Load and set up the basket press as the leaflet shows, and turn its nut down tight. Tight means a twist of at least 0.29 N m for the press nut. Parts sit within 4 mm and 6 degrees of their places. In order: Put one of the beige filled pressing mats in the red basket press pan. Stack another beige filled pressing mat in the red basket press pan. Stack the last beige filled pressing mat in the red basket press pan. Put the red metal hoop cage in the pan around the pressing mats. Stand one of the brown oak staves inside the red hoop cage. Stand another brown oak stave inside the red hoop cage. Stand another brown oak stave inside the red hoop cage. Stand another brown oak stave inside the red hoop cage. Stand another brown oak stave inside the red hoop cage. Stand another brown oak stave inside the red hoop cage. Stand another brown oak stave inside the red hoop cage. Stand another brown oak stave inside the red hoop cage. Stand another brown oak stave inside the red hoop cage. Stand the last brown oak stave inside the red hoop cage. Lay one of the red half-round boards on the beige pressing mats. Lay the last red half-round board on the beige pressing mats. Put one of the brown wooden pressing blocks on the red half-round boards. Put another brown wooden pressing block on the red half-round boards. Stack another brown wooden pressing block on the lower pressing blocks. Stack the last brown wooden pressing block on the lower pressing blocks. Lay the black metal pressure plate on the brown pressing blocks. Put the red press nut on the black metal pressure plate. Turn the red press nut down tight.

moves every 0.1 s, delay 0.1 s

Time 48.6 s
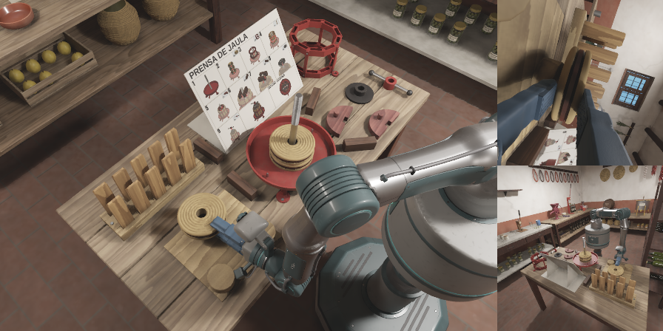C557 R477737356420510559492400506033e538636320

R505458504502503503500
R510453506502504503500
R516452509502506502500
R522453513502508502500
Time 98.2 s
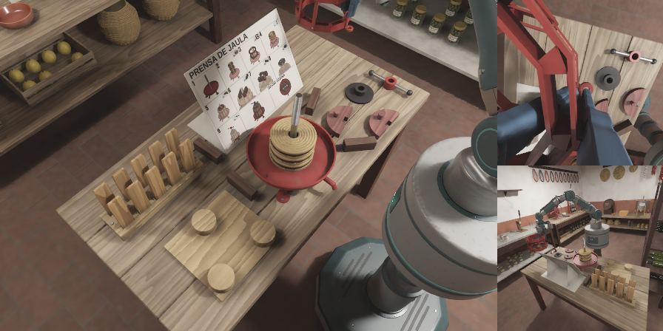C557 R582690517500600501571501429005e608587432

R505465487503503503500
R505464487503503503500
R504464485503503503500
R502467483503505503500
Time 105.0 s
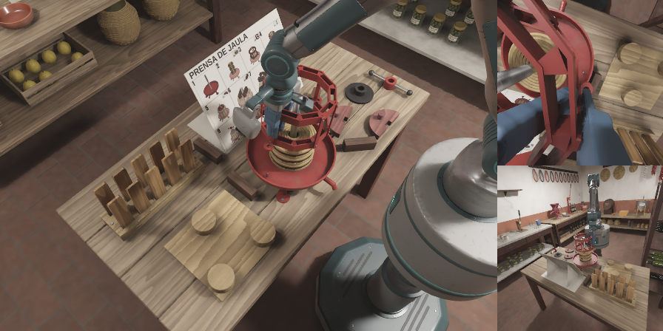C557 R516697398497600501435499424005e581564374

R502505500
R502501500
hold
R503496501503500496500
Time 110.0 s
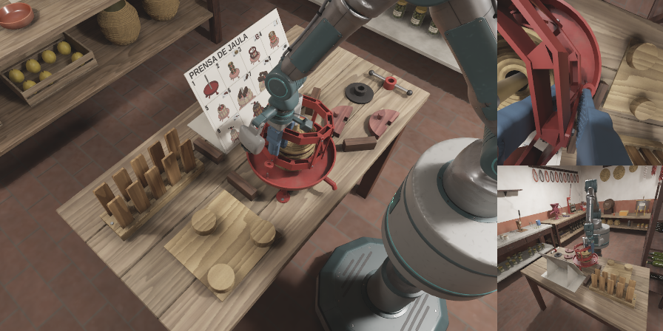C557 R518719401495600494435492425016e570574383

hold
R502496500503500497515
R502496500503500497503
hold
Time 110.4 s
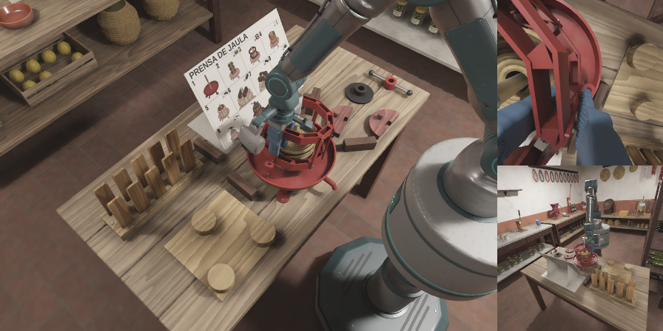C557 R518719401495600494434492425016e569574383

hold
hold
hold
hold
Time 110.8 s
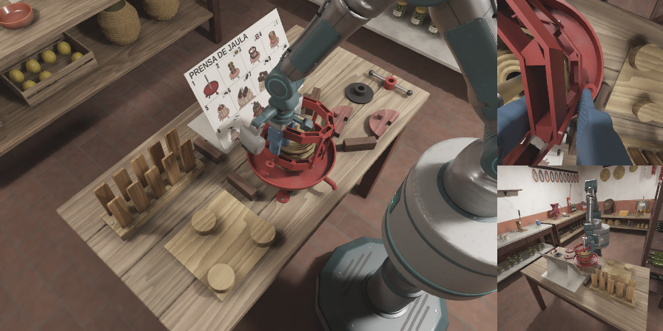C557 R519719401496600495434493425022e569575383

hold
R500494499
R500494499501500499507
hold
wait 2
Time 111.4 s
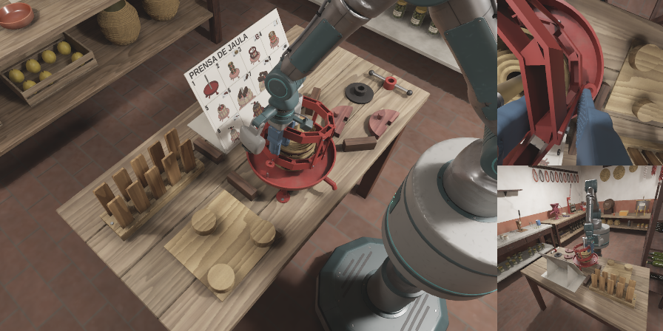C557 R519719401496600494434493425022e569575383

R499495499
R499495500
hold
hold
hold
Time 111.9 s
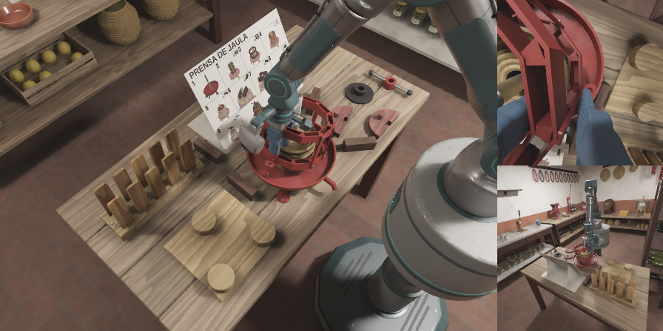C557 R518719401496600494434493425022e569575384

R500494499502500499515
hold
hold
hold
hold
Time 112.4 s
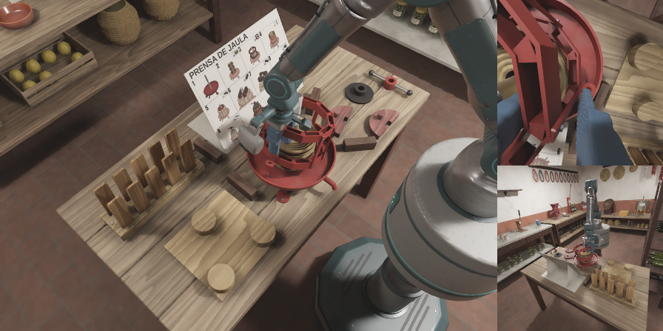C557 R518719401496600495434494425037e569574383

hold
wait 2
R501496500501500499509
hold
hold
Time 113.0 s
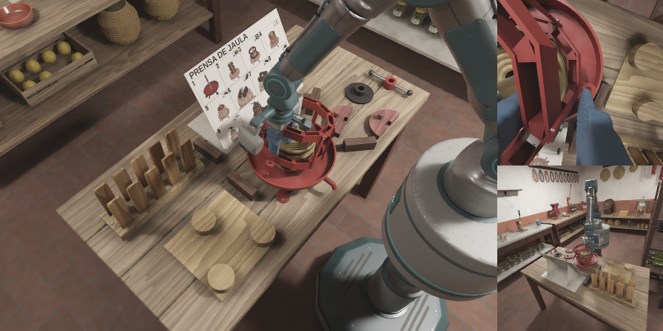C557 R518719401496600495434494425038e569575383

hold
hold
hold
hold
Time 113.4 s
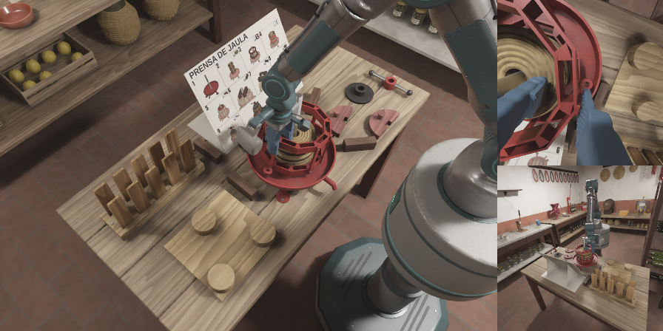C557 R517718401497600496434495425046e569574382

R503498501
R502499501
hold
R502499500
R502498500
hold
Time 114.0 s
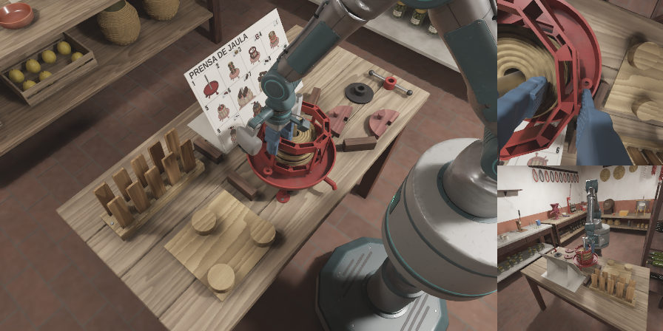C557 R517718400497600496434495425046e569575382

hold
hold
R502498501
R502498500
hold
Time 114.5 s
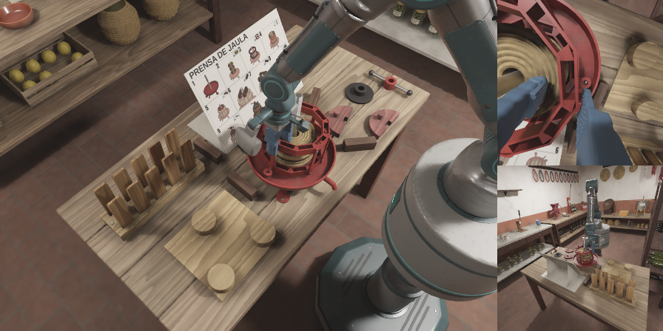C557 R517718400497600496434495425046e569575382

R502498499
R501498499501500499500
R500497499
R499497498502500499500
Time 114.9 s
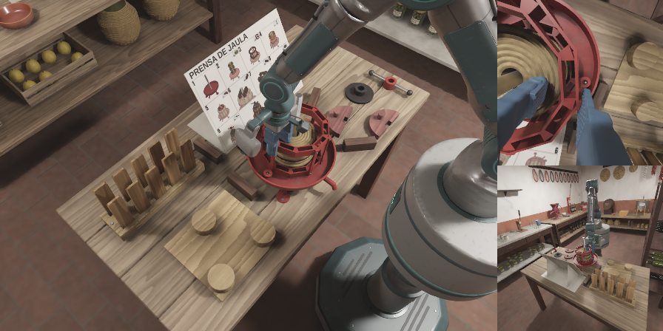C557 R517718400498600496434496425046e568575382

R499497497502500498500
R499497496502500498500
R499498497502500498500
R499498498
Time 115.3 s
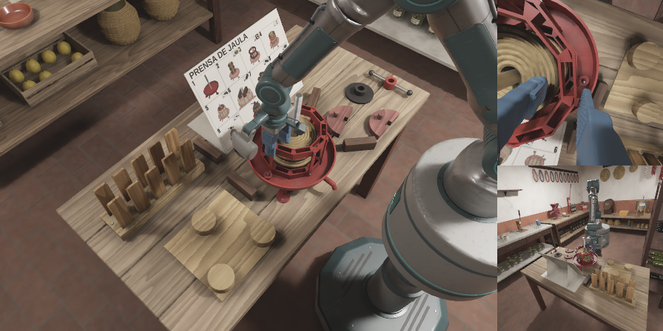C557 R516717398501600499434500425046e567575380

hold
hold
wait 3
R503499500
hold
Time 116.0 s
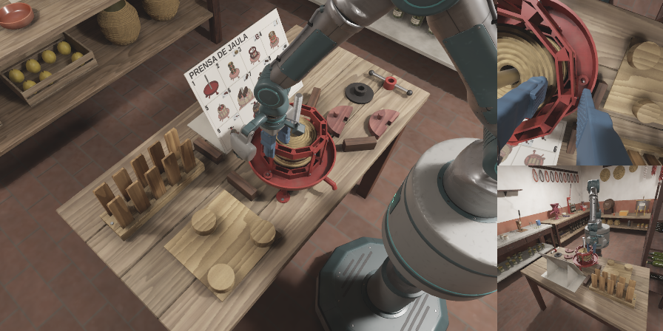C557 R515717398501600500434501425046e567575379

hold
hold
R501494500
R501488500
R502480500
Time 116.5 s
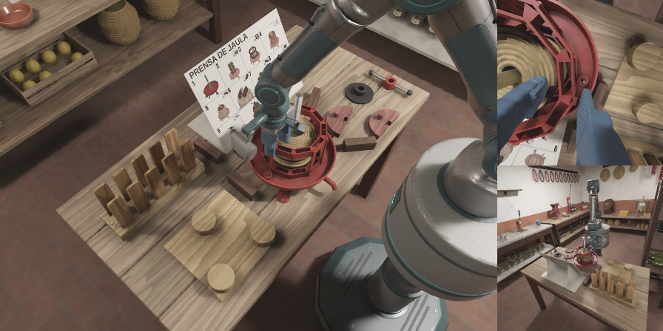C557 R515716398501600500434501425046e567575379

R502474500500500500480
R500466500
R499459499
R500454499
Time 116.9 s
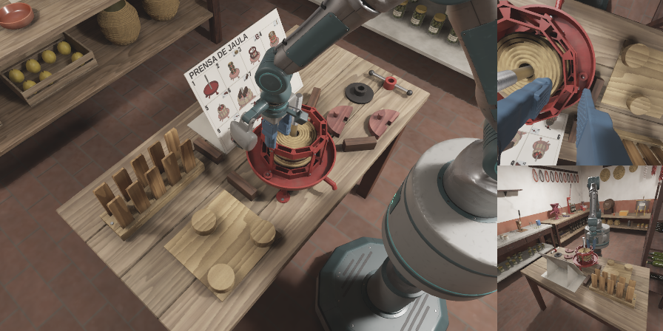C557 R515704398501600500434501425030e573569377

R500451498
R501453498499500501500
R501457498
R500464499
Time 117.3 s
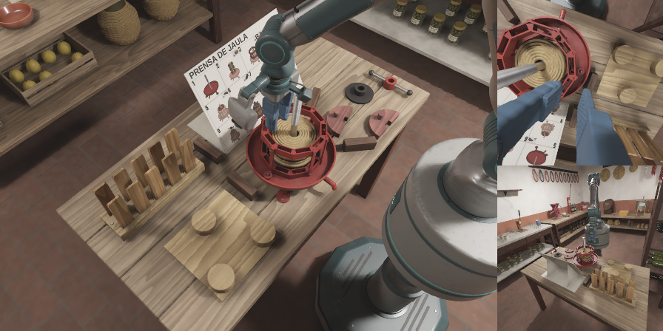C557 R515685397500600500434500425026e584561372

R499471499
R500479499
R500485499
R501492499
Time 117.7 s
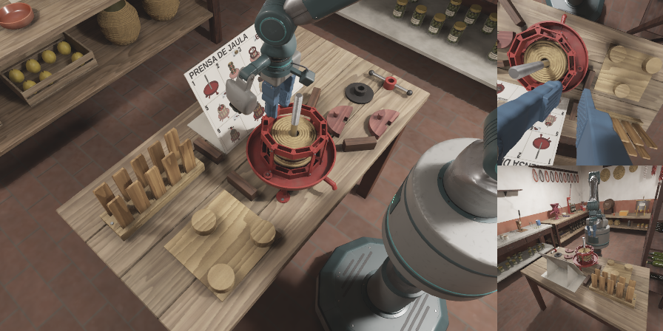C557 R514674397500600499434499425026e590558370

R501497500500499500500
hold
hold
hold
B502507500
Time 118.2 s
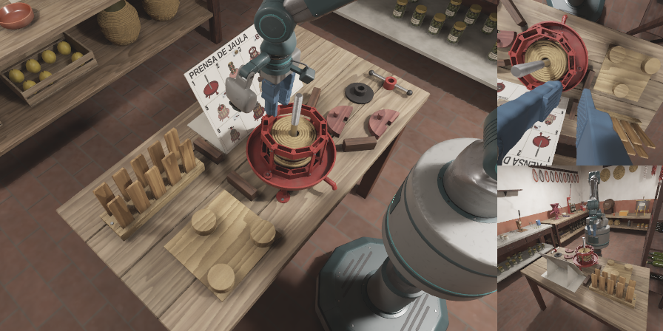C557 R514673397500600499435500424026e591558370

B505518500
B509530500
B513541500
B516551500
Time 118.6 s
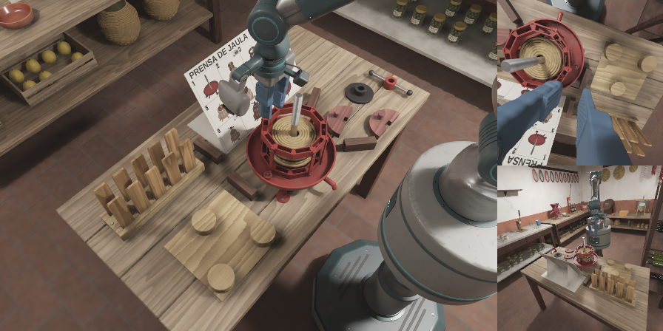C557 R509672393500600499435499424026e585558366

B518557500
B519560500
B519561500
B518560500
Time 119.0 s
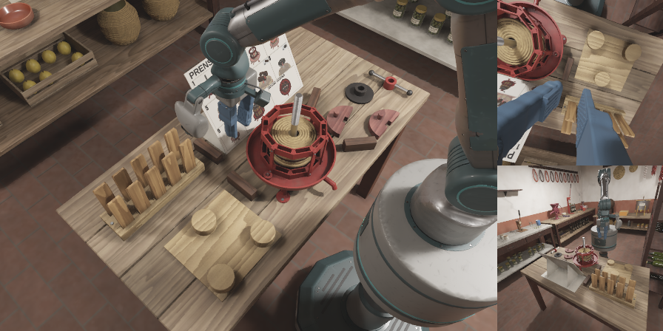C557 R489673379500600499435499424026e565558352

B516555500
B514546500
B511536500
B507524500
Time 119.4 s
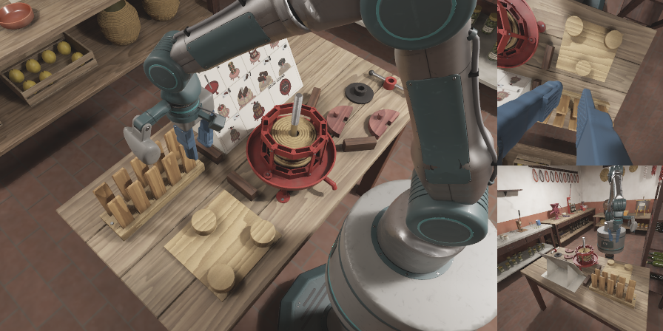C557 R468673364500600500435500424026e545557338

B503512500
R503498500
hold
hold
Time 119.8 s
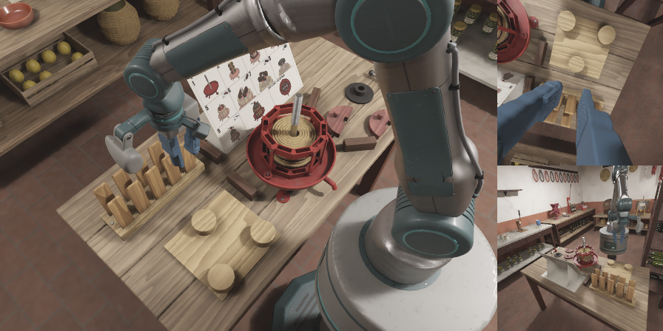C557 R464672361500600500435500424026e540557334

hold
hold
hold
hold
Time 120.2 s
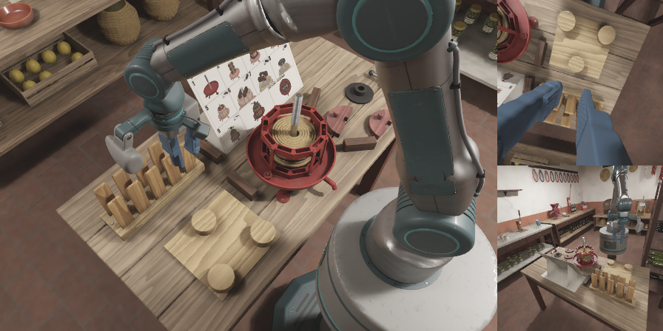C557 R463673360500600499435500424026e540557334

R501500504500502500500
R499503508500504500500
R498506513500507500500
R498507517500510500500
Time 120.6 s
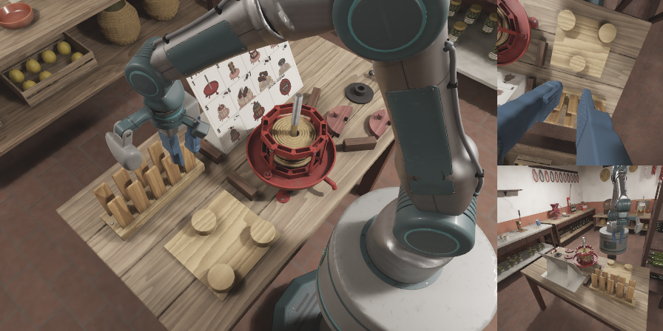C557 R463674363500600499432500427026e539558335

R498508520500513500500
R497509522500516501500
R497510521501517501500
R497510520501517500500
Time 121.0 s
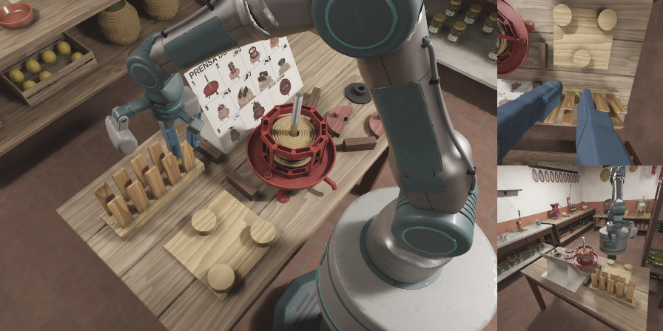C557 R461678371500600499418499443026e535561339

R496509519500517500500
R497509519500518500500
R498508518501518500500
R498508516501517500500
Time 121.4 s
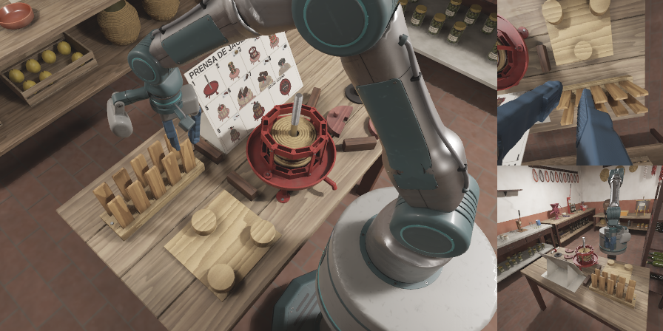C557 R459682380500600499406500466026e531565344

R497508515501517501500
R497509514500517501500
R498509514500517500500
R498509515500518500500
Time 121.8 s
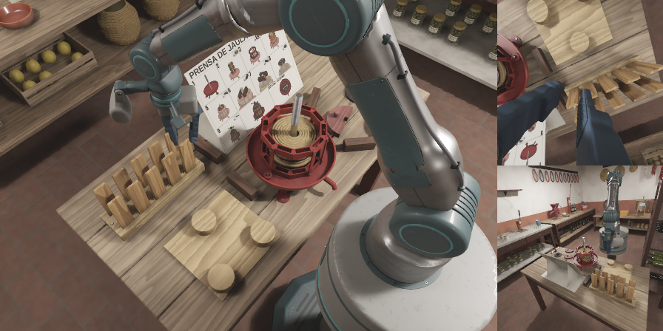C557 R457687386500600499400500491026e528568348

R498510515501518500500
R498511515501517500500
R498511515501517501500
R498511515500517501500
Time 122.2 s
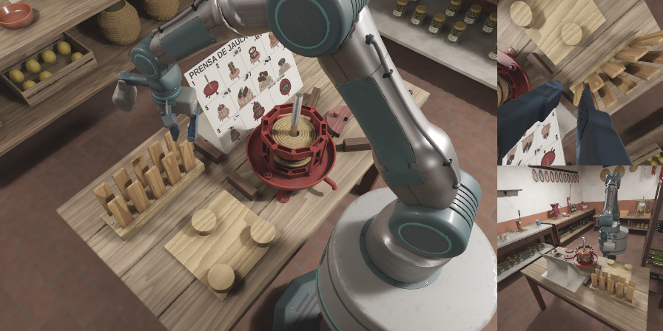C557 R456691393500600500402500517026e524572353

R498512515500517500500
R499513515500518500500
R498515515501518500500
R498517515501517500500
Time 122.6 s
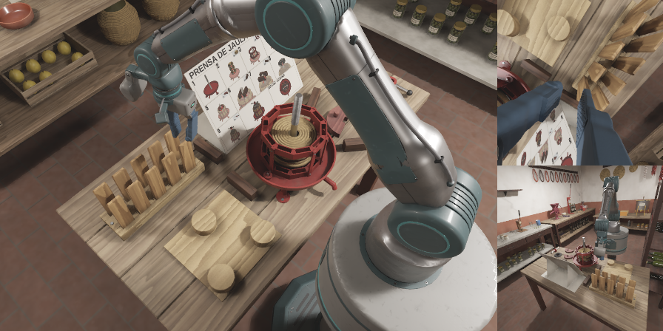C557 R455697399500600499410500543026e521577357

R497520516501517500500
R498523516500516501500
R498525514500511501500
R498524511500506500500
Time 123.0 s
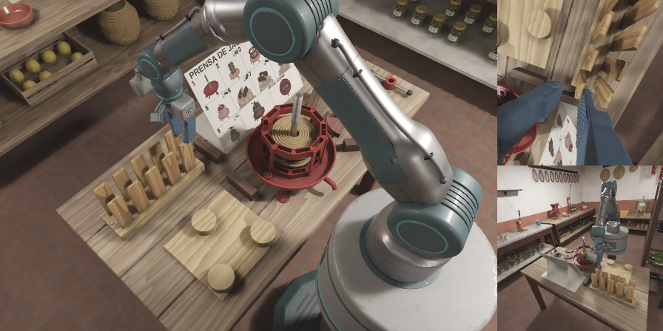C557 R453707406500600499422500563026e517584363

R498519506501503500500
R500513502
R501506500
hold
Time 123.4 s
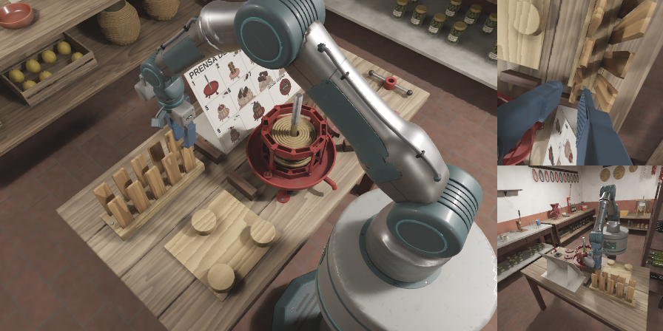C557 R453715409500600500425500566026e514590366

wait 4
R500498499
hold
hold
hold
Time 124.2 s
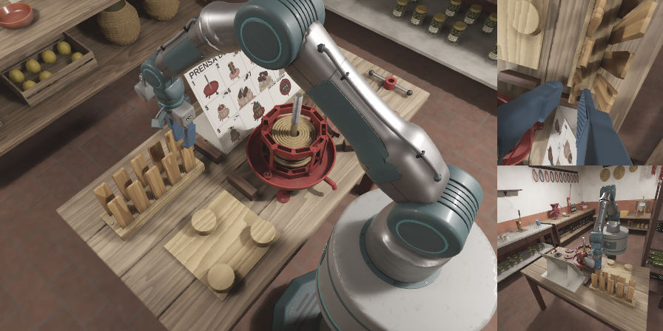C557 R452715409500600500425500566026e513590366

R501504499
R501510500
R502515500
R502517499
R502514499
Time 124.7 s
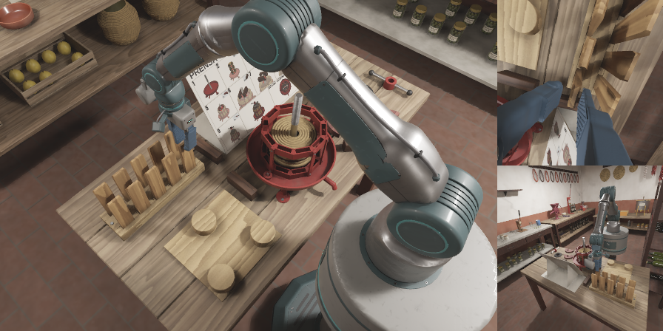C557 R452719409500600500425500566026e512592367

R501509499
R501504499
hold
hold
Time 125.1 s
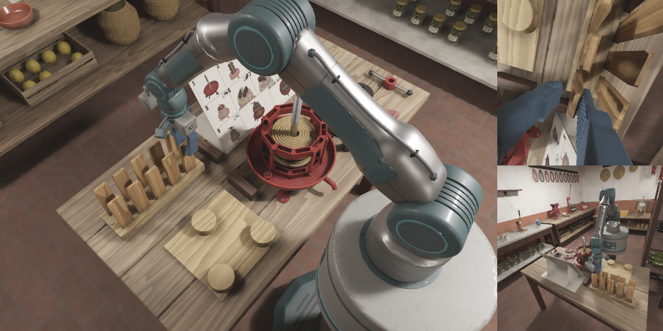C557 R453724409500600500425500566026e511595368

R501498500499500500474
hold
R501499500
hold
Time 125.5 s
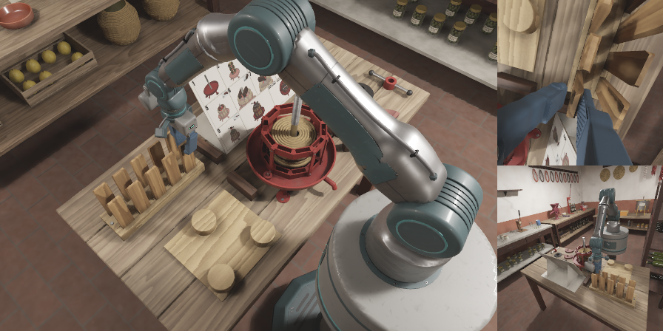C557 R453724409500600499425501566011e511595368

hold
hold
R501494499
R501488500
R501483500
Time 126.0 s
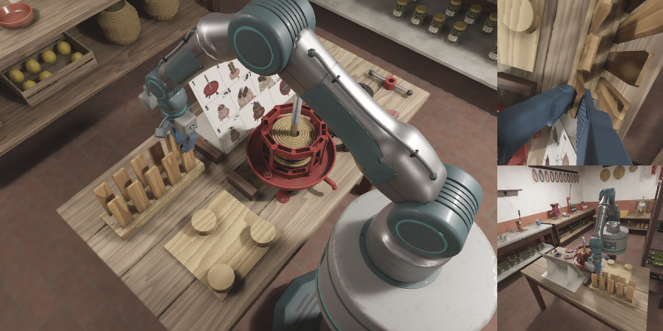C557 R453723409500600499425500566011e511595368

R502480500
R502476500
R503470500
R508463502500501500500
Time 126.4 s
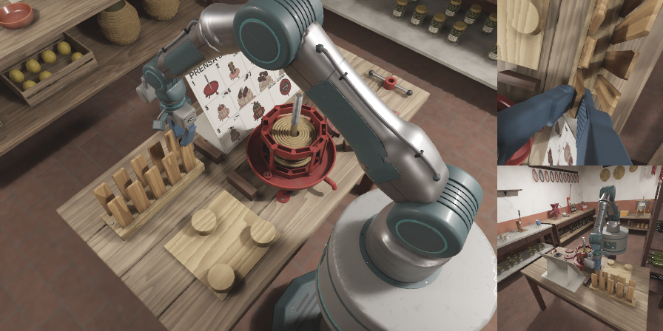C557 R453715409500600499425500566011e514590367

R514457505500503500500
R522458508500508500500
R528462510500514500500
R530468511500517499500
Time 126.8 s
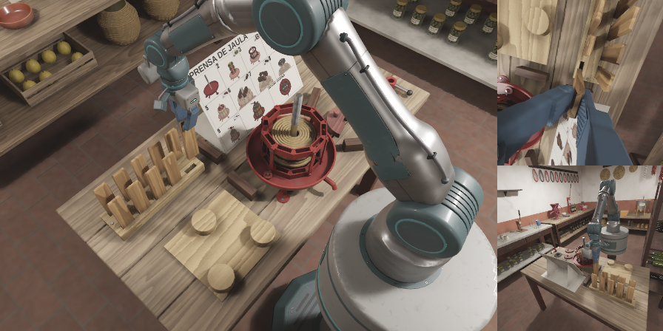C557 R458699411499600500429500570011e522580364

R530473511500518499500
R528478510500518499500
R527480509500518499500
R527482509500518499500
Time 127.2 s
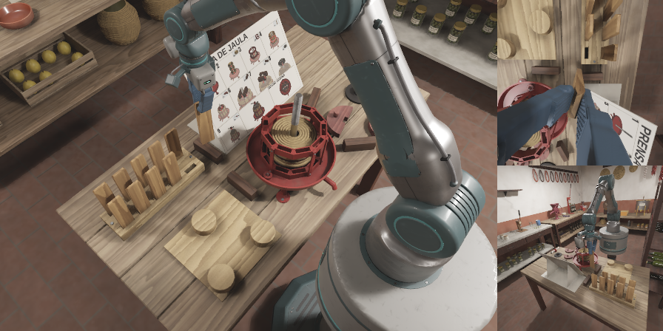C557 R470688416499600500449500586011e532572363

R527483508500518500500
R526485508500518500500
R526485507500518500500
R526487507500518499500
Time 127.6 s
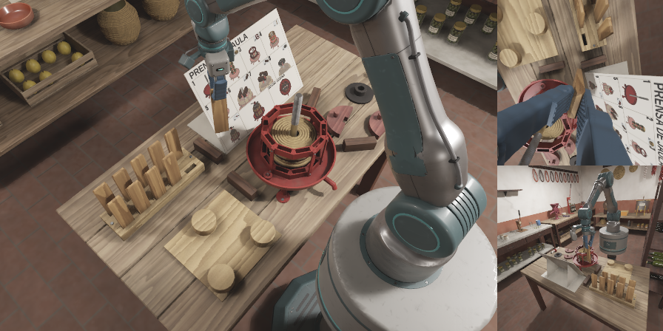C557 R482681420499600500474500597011e539567362

R526488507500518499500
R526489508500517499500
R526489508500518500500
R526489508500518500500
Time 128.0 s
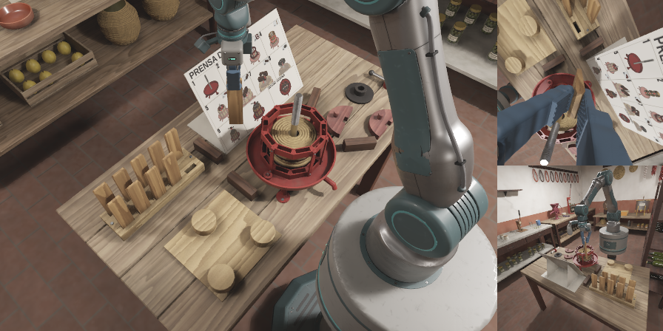C557 R492676424500600500501500600011e546563361

R526490507500518499500
R526491507500518499500
R527492506501518499500
R528492505500518500500
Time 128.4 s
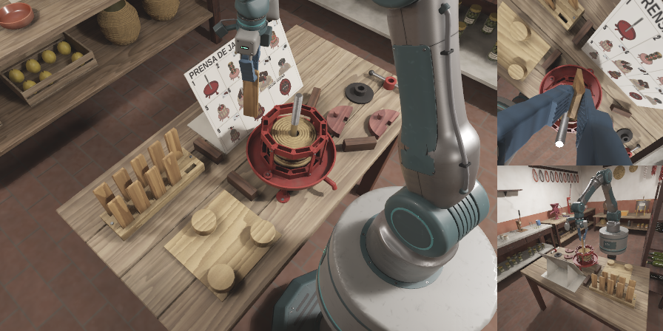C557 R503672427500600499528501596011e552561360

R529491505500517500500
R529492505500517499500
R530493505500518499500
R532493505500518499500
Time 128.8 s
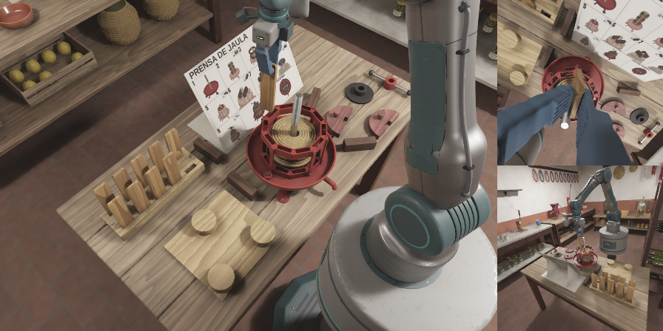C557 R515670430499600499552501586011e558558359

R535494504500518500500
R538495503500518500500
R541497502500518499500
R544501500500517499500
